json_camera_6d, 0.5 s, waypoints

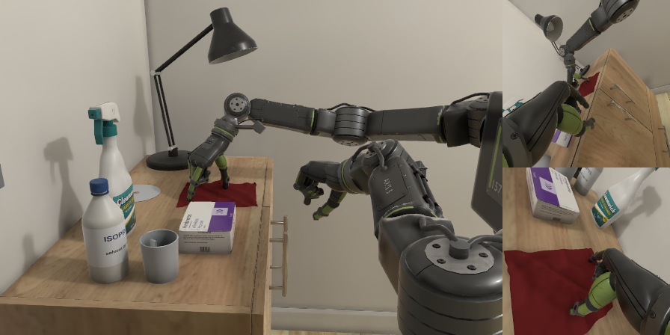R -107 58 1070, -3 94 35, -72 22 -66, 68, tips 15 -9 123, 16 105 123, 6 43 74, -10 40 66, -21 39 59. L 121 76 829, -32 75 58, 37 66 -66, 12, tips 15 -28 124, 15 -66 125, 6 -43 74, -10 -41 66, -21 -39 60. Camera 405, 0 -95 -32
{"right": {"position": [-0.107, 0.058, 1.070], "rotation": [0.697, 0.271, -0.664, -0.717, 0.223, -0.661], "gripper": 0.068, "thumb": [0.015, -0.009, 0.123], "index": [0.016, 0.105, 0.123], "middle": [0.006, 0.043, 0.074], "ring": [-0.010, 0.040, 0.066], "little": [-0.021, 0.039, 0.059]}, "left": {"position": [0.121, 0.076, 0.829], "rotation": [0.874, -0.004, 0.487, 0.368, 0.659, -0.655], "gripper": 0.012, "thumb": [0.015, -0.028, 0.124], "index": [0.015, -0.066, 0.125], "middle": [0.006, -0.043, 0.074], "ring": [-0.010, -0.041, 0.066], "little": [-0.021, -0.039, 0.060]}}

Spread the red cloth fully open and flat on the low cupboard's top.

{"right": {"position": [-0.090, 0.042, 1.061], "rotation": [0.696, 0.269, -0.665, -0.717, 0.217, -0.663], "gripper": 0.068, "thumb": [0.016, -0.011, 0.123], "index": [0.015, 0.105, 0.123], "middle": [0.007, 0.043, 0.074], "ring": [-0.010, 0.041, 0.066], "little": [-0.021, 0.039, 0.060]}, "left": {"position": [0.121, 0.076, 0.829], "rotation": [0.874, -0.004, 0.486, 0.369, 0.659, -0.656], "gripper": 0.011, "thumb": [0.015, -0.028, 0.124], "index": [0.015, -0.066, 0.125], "middle": [0.006, -0.043, 0.074], "ring": [-0.010, -0.041, 0.065], "little": [-0.021, -0.039, 0.060]}}
